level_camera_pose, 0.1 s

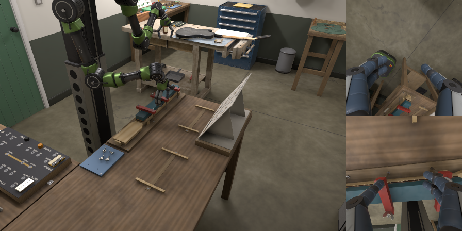R -48 805 1318, 1 100 0, -49 0 -87, 83, tips 0 -53 145, 12 48 147, -12 48 147. L -54 640 2073, 0 100 0, 100 0 2, 71, tips 0 45 145, 12 -43 146, -12 -44 146. Base. Camera 1787, 1 57 82, 100 -2 0
R488701579501600500451500413083t500500500i500500500m500500500 L487660768500600500600500502071t500500500i500500500m500500500 B500500500

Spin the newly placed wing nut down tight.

R484702582500600500452500412068t500507500 L486660768500600500600500502071t500501499
